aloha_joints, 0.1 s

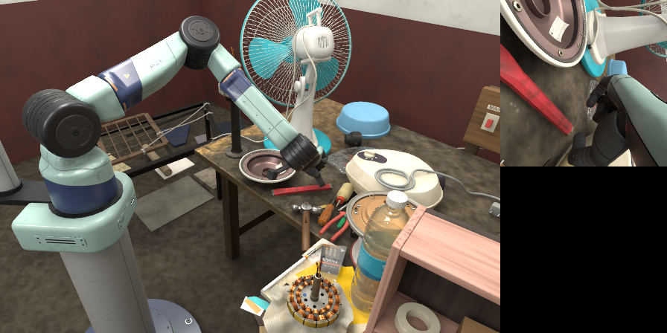R joints -51 77 -53 90 -51 -71 12, 605 270 50, 55 13 -82, -17 98 5, 25, tips 16 19 106, 16 75 107, 6 43 74, -10 40 66, -22 40 59. Camera 455 -632 703, -6 82 -57, 100 7 -1
[-0.884, 1.343, -0.928, 1.571, -0.895, -1.242, 0.214, 0.26, 0.016, 0.019, 0.106, 0.016, 0.075, 0.107, 0.006, 0.043, 0.074, -0.010, 0.040, 0.066, -0.022, 0.040, 0.059]

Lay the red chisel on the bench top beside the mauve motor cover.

[-0.877, 1.242, -0.906, 1.678, -0.879, -1.279, 0.306, 0.26, 0.016, 0.019, 0.106, 0.016, 0.075, 0.107, 0.006, 0.043, 0.074, -0.010, 0.040, 0.066, -0.022, 0.040, 0.060]
